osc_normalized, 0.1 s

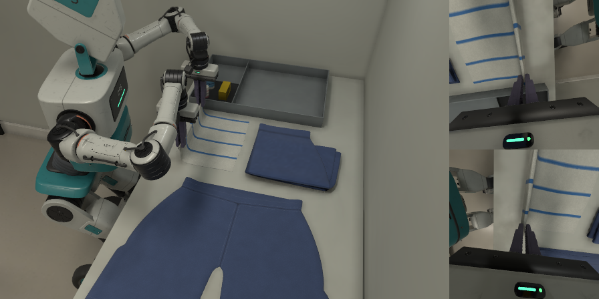R 352 -76 72, 0 0 -100, 98 -22 0, 7. L 402 158 73, 0 0 -100, -98 22 0, 7. Base. Camera 540 -1089 1009, -3 72 -69, 100 4 1

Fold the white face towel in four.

[0.049, -0.007, 0.027, 0.000, 0.000, 0.000, 0.91, 0.049, -0.008, 0.032, 0.000, 0.000, 0.000, 0.91, 0.000, 0.000, 0.000]
